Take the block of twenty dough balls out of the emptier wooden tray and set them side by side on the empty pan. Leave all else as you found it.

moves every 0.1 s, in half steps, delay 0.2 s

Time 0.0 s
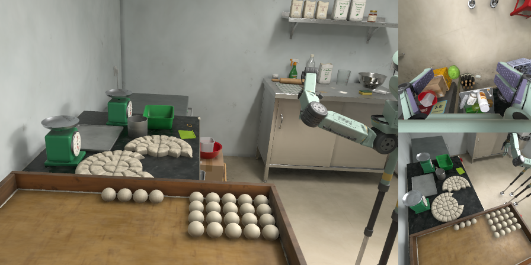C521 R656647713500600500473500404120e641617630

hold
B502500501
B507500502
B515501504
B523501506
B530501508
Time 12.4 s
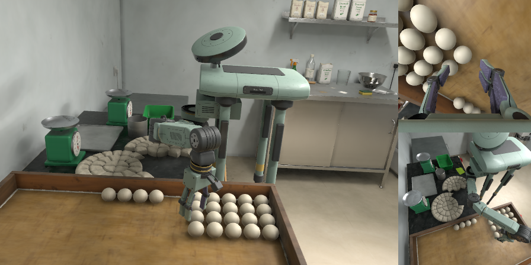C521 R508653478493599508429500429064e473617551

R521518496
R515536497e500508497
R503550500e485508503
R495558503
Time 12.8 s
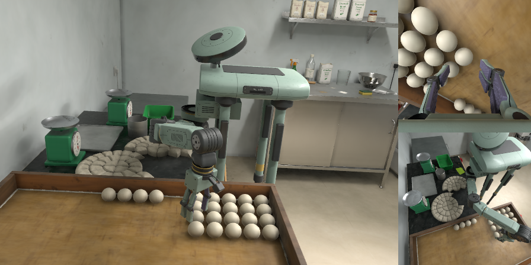C521 R510655477493599508429500429064e474618550

R495556503
R496546502
R497530500500500500480
R500514500
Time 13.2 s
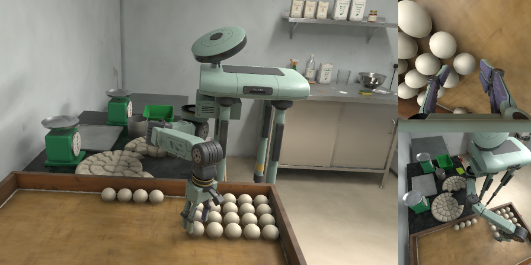C521 R509667478492599508429500429064e470622550

R502506501
hold
hold
hold
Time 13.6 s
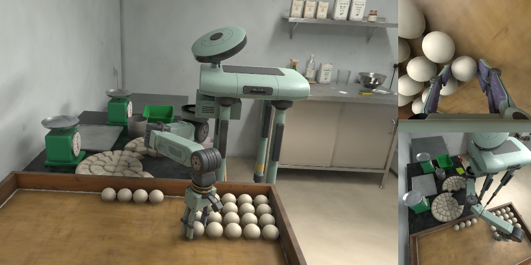C521 R509670478492599508429500429050e469623550

hold
hold
hold
R500502500500498500497
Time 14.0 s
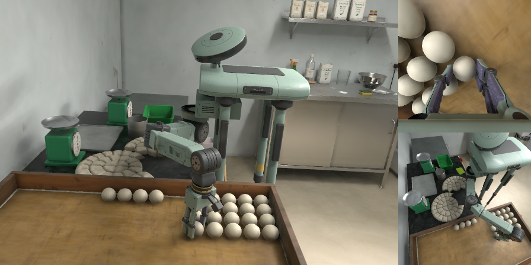C521 R509669478493599508429500429046e469623550

hold
R500502500500500500496
R500502500500500500509
hold
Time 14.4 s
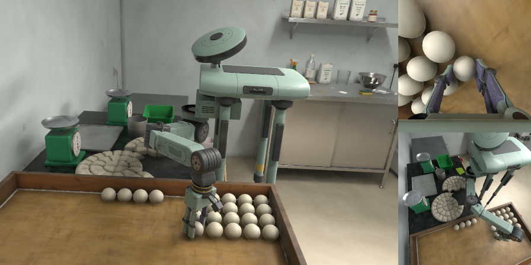C521 R509669478492599507430500429044e469623550

hold
hold
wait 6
R499470502
R496438505
